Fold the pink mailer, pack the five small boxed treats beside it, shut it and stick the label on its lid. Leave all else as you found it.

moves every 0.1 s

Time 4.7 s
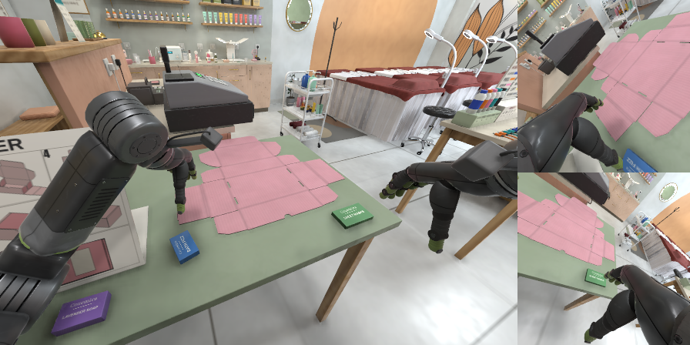C535 R569565309501600502489498599096t515488623i521606624m504606625r487607622l472604602e626517229 L461573338507600498507497400096t515512623i521394624m504394625r487393622l472396602e411579282 E494521

R499499499 L499499499
R499496498 L499496499
R499491498e499491498 L499491498e502494498
R499484497501500500500e498481496 L500483497501500500500e504487495
R500478497e497471495 L500477497e505481491
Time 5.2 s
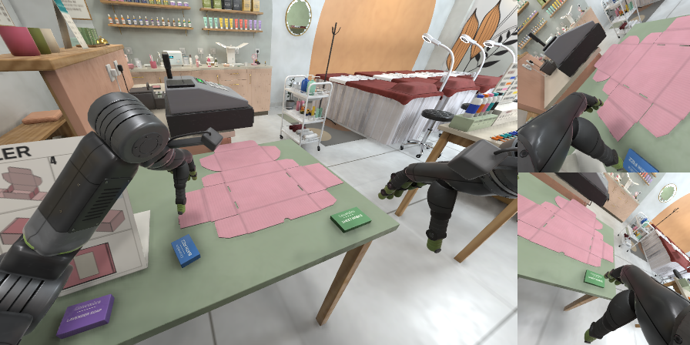C534 R569565311501600503489497599096t515488623i521606624m504606625r487607622l472604602e626518230 L460573340507600499507498400096t515512623i521394624m504394625r487393622l472396602e411580284 E494521

R500474497501500500500e496466495 L499474498501500500500e506477491
R500470499e495465495 L499471499e507474492
R499473499e495467497 L499473499e506475493
R499475500e496469497 L499476499e505476492
R499478499e497471498 L499478499e503477492
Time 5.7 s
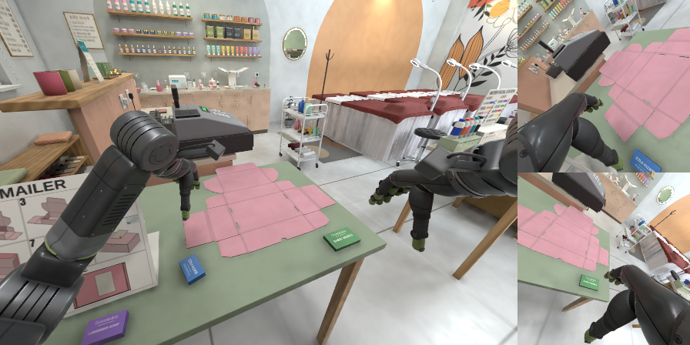C529 R568567321501600503489497599096t515488623i521606624m504606625r487607622l472604602e623516238 L459575349507600499507498400096t515512623i521394624m504394625r487393622l472396602e413583289 E494521

R499477499e497471498 L499478499e504477492
R499477499e497471498 L499477499e504477492
R499476499e496471498 L499477499e504477493
R499477499e496472498 L499477500e504477494
R499479499e497474499 L499479500e504479494
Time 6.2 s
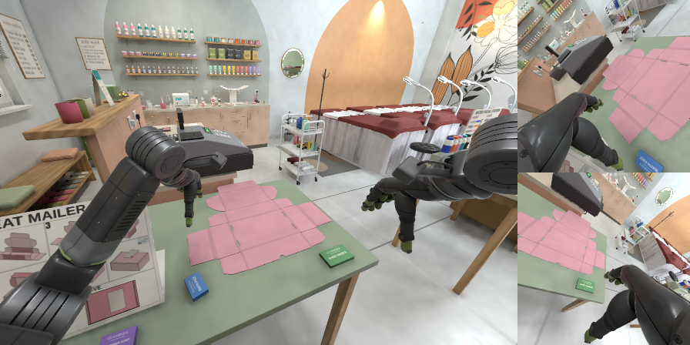C526 R567569328501600503489497599096t515488623i521606624m504606625r487607622l472604602e620514244 L459577356507600499507498400096t515512623i521394624m504394625r487393622l472396602e414584293 E494521

R499478500e498474500 L499479500e503478494
R499477499e497474499 L499479499e503478494
R499478499e497474499 L499479499e504478495
R499478499e497475500 L499479499e504479495
R499478500e498475501 L499479499e505479495
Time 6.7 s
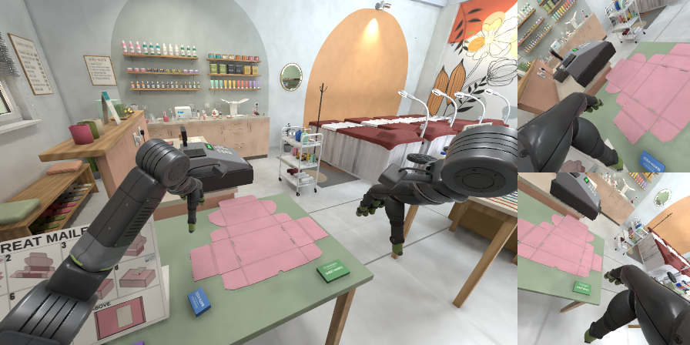C524 R566572335501600503489497599096t515488623i521606624m504606625r487607622l472604602e618515250 L458580363507600499507498400096t515512623i521394624m504394625r487393622l472396602e416587296 E494521

R499478500e498474501 L499478499e505478496
R499480499499500500500e498474501 L499480499499500500500e505480496
R499484499e498477502 L499485499e504483495
R499489500e499485502 L499490500e504491496
R499495500e500494501 L499496500e504498498
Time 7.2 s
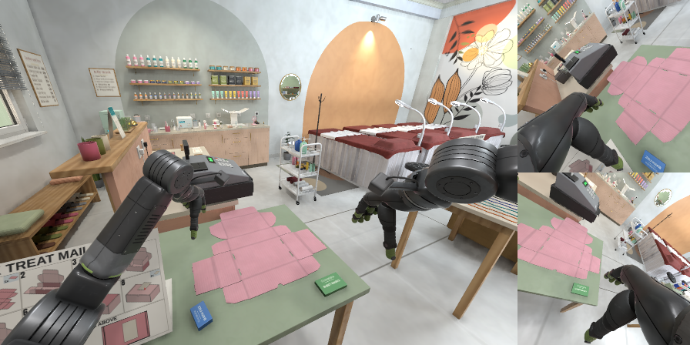C522 R566575339501600502489498599096t515488623i521606624m504606625r487607622l472604602e617514255 L457584367507600498507497400096t515512623i521394624m504394625r487393622l472396602e418589298 E494521

R499499499e500500501
Re500501500
hold
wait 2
E507510
E524535
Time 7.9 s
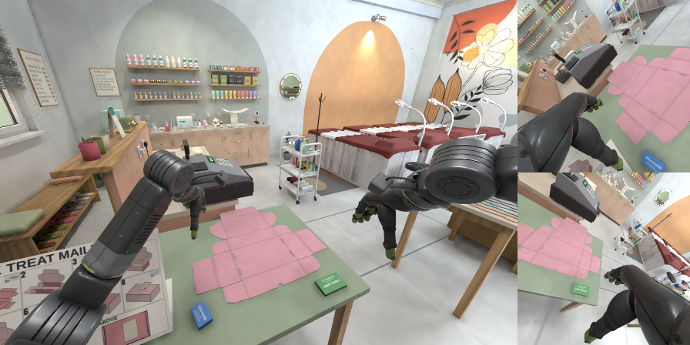C522 R566575339501600502489498599096t515488623i521606624m504606625r487607622l472604602e617514255 L458584367507600498507497400096t515512623i521394624m504394625r487393622l472396602e418589298 E495521

E545566
E559587
E559587
E544564
hold
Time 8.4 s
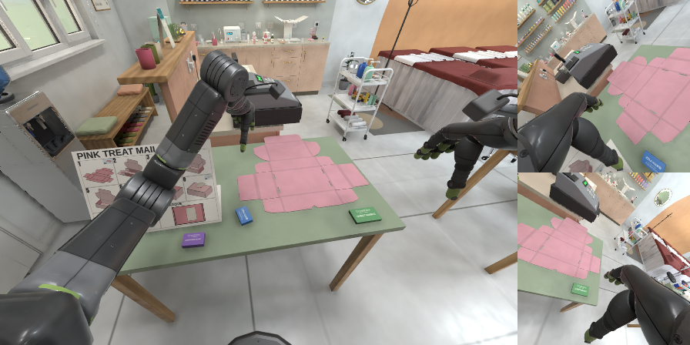C544 R593567321501600502515498599096t515488623i521606624m504606625r487607622l472604602e621506226 L495575376506600496481497402096t515512623i521394624m504394625r487393622l472396602e440580319 E509543

hold
hold
hold
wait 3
R500498499
R505498499501501500500
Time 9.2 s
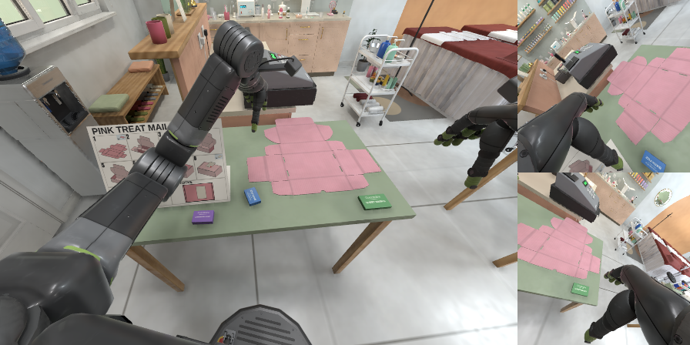C547 R596566318501600502519498598096t515488623i521606624m504606625r487607622l472604602e620505222 L501574377506600496478497403096t515512623i521394624m504394625r487393622l472396602e443579321 E512546

R514497499502503500500
R525497498503505501500
R535498497505506502500e510517482
R542501495505506502500e512522479
R548505494506507503500e514529479
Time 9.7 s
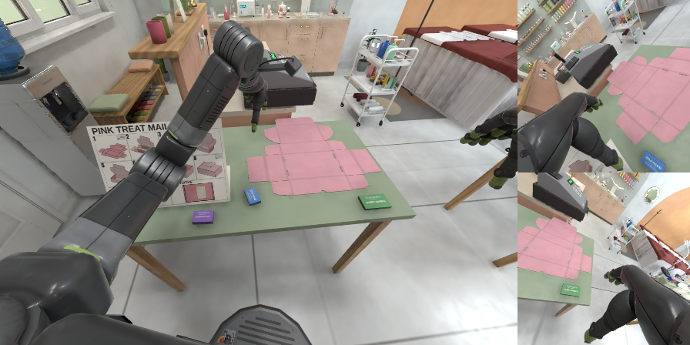C547 R610565317499600508527493596096t515488623i521606624m504606625r487607622l472604602e625512215 L501574377506600496478497403096t515512623i521394624m504394625r487393622l472396602e443579321 E512546

R552513493505508503500e516536479
R552521493505508504500e515541482
R549530494504506504500e514546486
R542539496503504504500e514554491
R533549501501502504500e512555498
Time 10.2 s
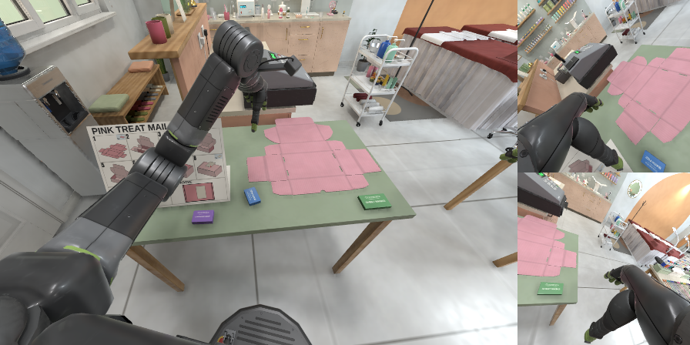C547 R636579315493598516538488592096t515488623i521606624m504606625r487607622l472604602e632534207 L501574377506600496478497403096t515512623i521394624m504394625r487393622l472396602e443579322 E512546

R521555507500500504500e510557508
R508560514499497503500
R494560523499494502500e504553526
R483560528498491501500e500549532
R473553534498488499500e497543538
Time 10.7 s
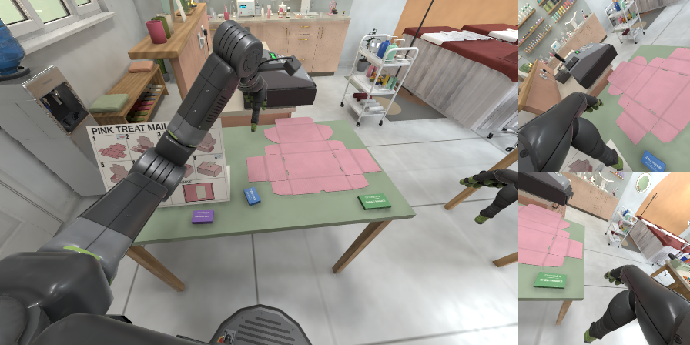C547 R638609324486598514532491594096t515488623i521606624m504606625r487607622l472604602e635562216 L500574377506600496478497403096t515512623i521394624m504394625r487393622l472396602e442579322 E512546

R466548535497487497500e494535541
R460541537498485495500e492528543
R459531535499485493500e491520541
R460524533499485493500e490514539
R463518529500486492500e489511537
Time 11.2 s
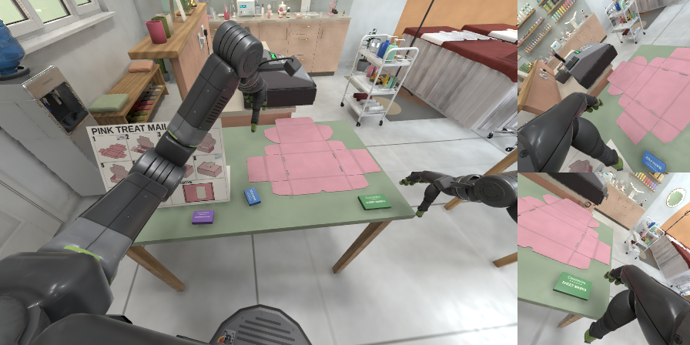C547 R620629342491599506506494600096t515488623i521606624m504606625r487607622l472604602e631576237 L500574376506600496478497403096t515512623i521394624m504394625r487393622l472396602e443579321 E512546

R468513524500488493500e490507531
R473508519500490494500e491504526
R480504514500493495500e493501519
R487502509501496496500e495500512
R493500503501498498500
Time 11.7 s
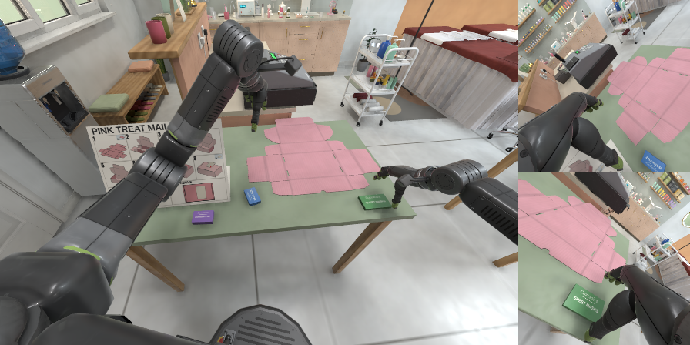C547 R608634352500600505489495599096t515488623i521606624m504606625r487607622l472604602e627578249 L501574376506600496478497403096t515512623i521394624m504394625r487393622l472396602e443579321 E512546

hold
R499498499
hold
hold
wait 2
R498498499
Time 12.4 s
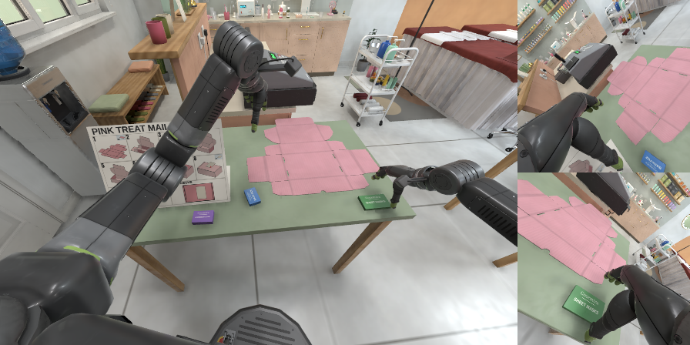C547 R608634352501600506489494599096t515488623i521606624m504606625r487607622l472604602e627578249 L501574376506600496478497403096t515512623i521394624m504394625r487393622l472396602e443579321 E512546

R498497498
hold
R499498499
hold
hold
R497515501t500504501i500495501m500495500r500495500l500497502
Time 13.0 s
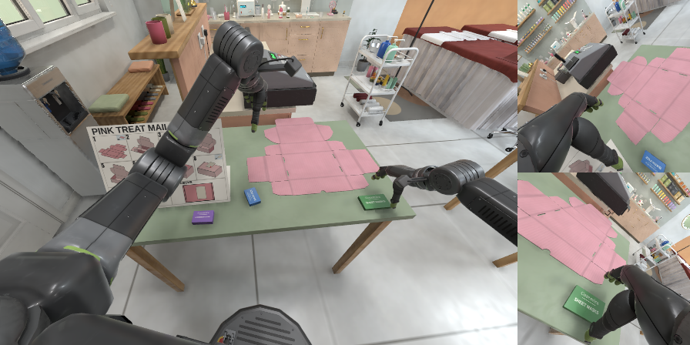C547 R608633352501600506489494599096t515488623i521606624m504606625r487607622l472604602e627577249 L501574376506600496478497403096t515512623i521394624m504394625r487393622l472396602e443579321 E512546

R496530503499499500500
R496536502i500495501m500495500r500495500l500497502
R498529501t500505500i500496500m500495500r500495500l500496502
R499520498t500510502i500495501m500498500
R500511498501500499500t500502500i500499500m500498500r500499500l500499500
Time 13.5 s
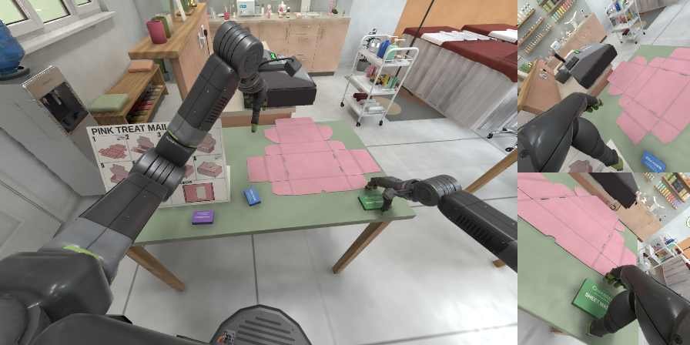C547 R607649353500600505488495599085t515498625i521597626m504599625r488598622l472598605e624584251 L501574376506600496478497403096t515512623i521394624m504394625r487393622l472396602e443579321 E512546

R500504498t500507501i500497500m500498500r500499500l500499500
Rt500516501i500492501m500495500
Rt500502500i500499500m500499500
Rt500493499i500504499l501498501
Rt500488498
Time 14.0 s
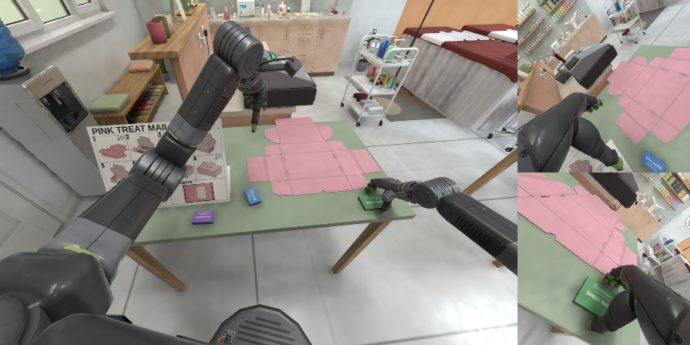C547 R607650352501600505488495599081t515500625i521596626m504597625r488598622l472597606e624584251 L501574376506600496478497403096t515512623i521394624m504394625r487393622l472396602e443579321 E512546

Rt500499499i500497499m500495500r500495500l500485504
Ri500495500m500495500l500486503
Rt500505500i500494500m500495500r500495500l500489502
Rt500505500i500494500m500495500r500495500l500494500
Rt500505500i500494500m500495500r500495500l500495500
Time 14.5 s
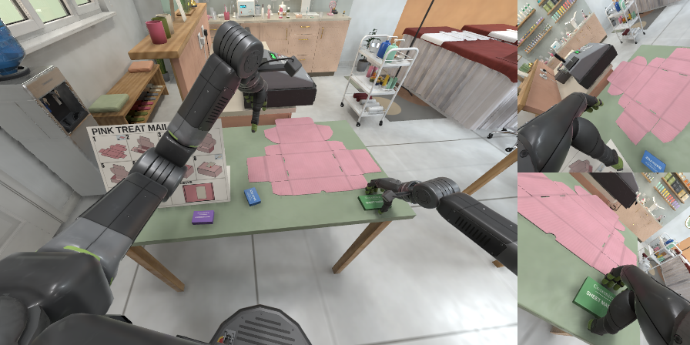C547 R607650352501600505488495599071t515504624i521588625m504590625r488590622l472580609e624584251 L501574376506600496478497403096t515512623i521394624m504394625r487393622l472396602e443579321 E512546

Rt500505500i500494500m500495500r500495500l500495500
Rt500505500i500494500m500495500r500495500l500494500
Rt500504500i500494500m500495500r500495500l500494500
Rt500504500i500495500m500495500r500495500l500495500
Rt500505500i500495500m500495500r500495500l500495500
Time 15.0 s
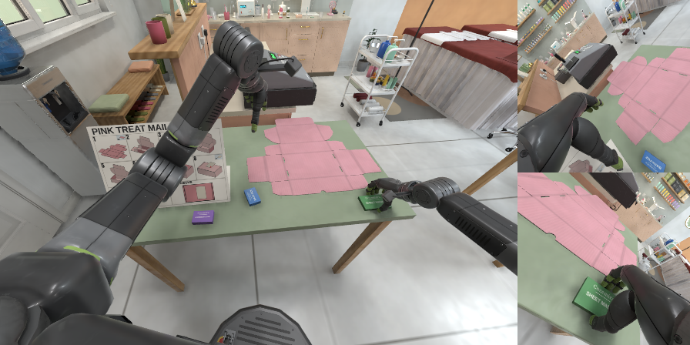C547 R607650352501600505488495599057t515509624i521581625m504582625r488582622l472572609e624584251 L501574376506600496478497403096t515512623i521394624m504394625r487393622l472396602e443579321 E512546

Rt499500500i500500501m500495500r500495500l500495500
Rt500499500m500495500r500495500l500495500
R499495499t500504500i500498500m499500500r500495500l500508500
R500490499t501510499i500495499
R500479499t500515499i500494499m500500499r500499500
